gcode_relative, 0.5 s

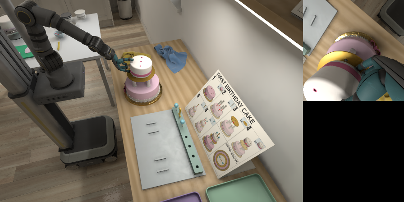R 498 -118 219, 97 -12 -22, -22 0 -98, 49, tips 13 -1 104, 13 84 105, 5 37 56. Base. Camera 473 -936 882, 10 63 -77, 98 -21 -4

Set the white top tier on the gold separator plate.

G91 G1 X-1.4 Y0.3 Z-1.1 A0.8 B1.9 C-0.4 S53.1
M100 (thumb) 0.4 3.0 0.5
M100 (index) 0.4 5.2 -2.1
M100 (middle) 0.0 -0.3 3.1
